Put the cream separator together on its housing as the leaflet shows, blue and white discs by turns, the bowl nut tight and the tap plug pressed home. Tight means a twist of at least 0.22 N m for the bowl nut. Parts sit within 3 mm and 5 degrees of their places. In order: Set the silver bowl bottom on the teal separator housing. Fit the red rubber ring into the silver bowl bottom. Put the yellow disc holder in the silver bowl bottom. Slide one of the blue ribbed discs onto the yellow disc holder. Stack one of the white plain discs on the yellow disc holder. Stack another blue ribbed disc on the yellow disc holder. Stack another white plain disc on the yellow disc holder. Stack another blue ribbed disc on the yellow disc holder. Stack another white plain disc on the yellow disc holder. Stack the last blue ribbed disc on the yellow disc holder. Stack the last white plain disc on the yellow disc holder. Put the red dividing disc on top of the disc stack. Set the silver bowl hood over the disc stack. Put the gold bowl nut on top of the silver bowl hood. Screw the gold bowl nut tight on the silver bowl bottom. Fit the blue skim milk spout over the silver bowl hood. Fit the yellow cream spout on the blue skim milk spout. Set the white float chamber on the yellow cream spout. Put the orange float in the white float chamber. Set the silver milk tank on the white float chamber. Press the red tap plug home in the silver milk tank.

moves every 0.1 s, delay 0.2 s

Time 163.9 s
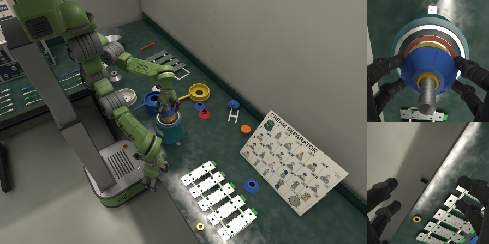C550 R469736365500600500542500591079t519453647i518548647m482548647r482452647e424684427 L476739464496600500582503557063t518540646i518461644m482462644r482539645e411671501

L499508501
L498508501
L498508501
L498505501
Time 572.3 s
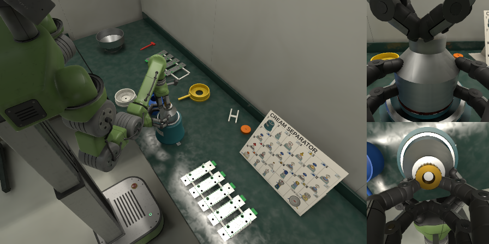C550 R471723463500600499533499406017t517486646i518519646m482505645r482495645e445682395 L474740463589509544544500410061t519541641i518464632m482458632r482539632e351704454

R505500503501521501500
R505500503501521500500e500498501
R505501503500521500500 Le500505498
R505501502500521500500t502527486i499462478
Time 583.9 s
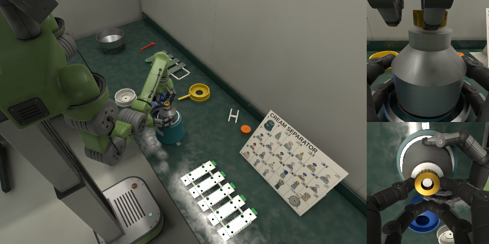C550 R474723469499600500414499450027t518479646i518521646m482504646r482495646e447683400 L476743464589510544544500410081t519548647i518451647m482451646r482548647e352705453

R503498499500520500500
R503498499500520500500
R503498499500519500500e501496501
R503498499500519500500 Le499504500
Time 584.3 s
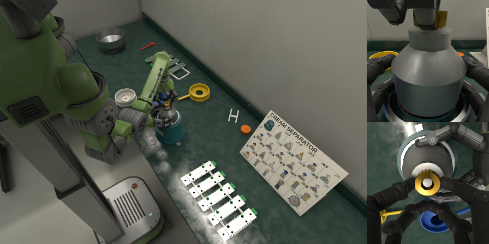C550 R475723469500600500403500474027t518479646i518521646m482504646r482495646e448684400 L476743464589510544544500410081t519548647i518451647m482451646r482548647e352704453

R503498498500519500500e501497501
R503498498500519500500
R503498498500519500500
R503500498500520500500i500465481m500463473e501497500 Lt500481498i500534494m500535494r500465494
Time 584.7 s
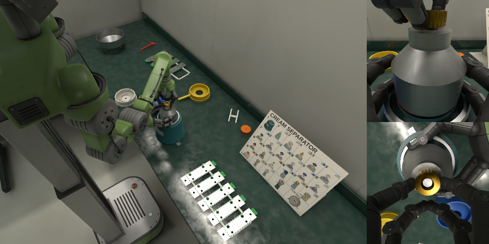C550 R477723469499600500400499502022t518481645i518518645m482503646r482496645e449683401 L476743464589510544544500410080t519548647i518452647m482453647r482547647e352705453

R503500498500519500500r500534476 Lt500483499i500531495m500532495r500467495e499503500
R503500497500519500500 Lt500484499i500529496m500530496r500469496
R502499497500519500500e501500500 Lt500485499i500528496m500529496r500471496
R503499497500519500500m500461471r500531478 Lt500479498i500533494m500534494r500465494
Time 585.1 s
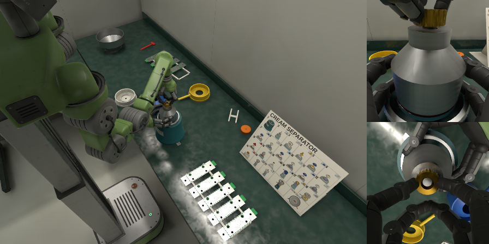C550 R478723469499600500404499529020t518482645i518518645m482503646r482497644e449683401 L476743464589510544544500410078t518547647i518454647m482454647r482547647e352704453

R503500496500519500500
R502500496500520499500e500500499 Lt500480498i500532494m500533494r500466494
R502500496500519499500 Le499502500
R501500496500519500500e500497498 Lm500532494r500467494
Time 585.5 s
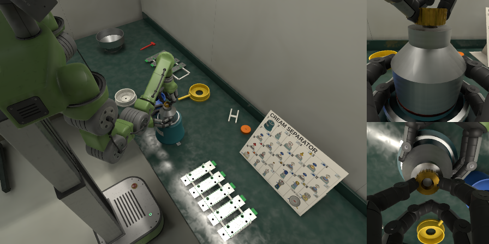C550 R479723468499600500416499554020t518482645i518518645m482504647r482500643e450683401 L476743464589510544544500410078t518547647i518454647m482454647r482547647e352705453

R502499496500519500500 Lt500481498i500531495e499503500
R502500495500519500500 Lr500468495
R502500495500519500500e500500499 Li500530495m500531495
R502500496500519500500
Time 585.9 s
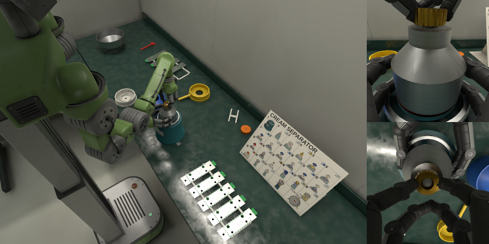C550 R480723468500600500434500575020t518482645i518518645m482504647r482500643e450683400 L476743464589510544544500410078t518547647i518454647m482454647r482547647e352705453

R501500496500519500500
R501500495500519500500
R501500496500519500500e500498498
R501500496500520500500 Le499503500
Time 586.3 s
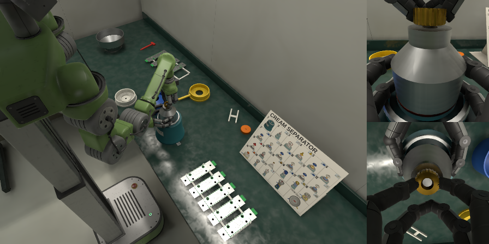C550 R481723467500600501457499590020t518482645i518518645m482504647r482500643e450684399 L476743464589510544544500410078t518547647i518454647m482454647r482547647e352705453

R500500495500520500500e500498498
R500499495500519500500
R500499495499519500500e499496497
R500499495500519500500 Le499503500
